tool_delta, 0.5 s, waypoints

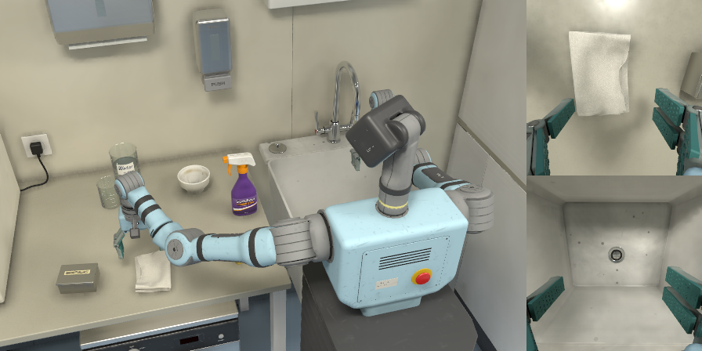R 335 1093 1508, 0 100 0, -97 0 -24, 120. L -367 1146 1189, -1 100 1, -99 -1 -16, 100. Camera 2077, -1 60 80, 100 2 0

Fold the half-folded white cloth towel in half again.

R500500500500500500501 L467478545501502492520
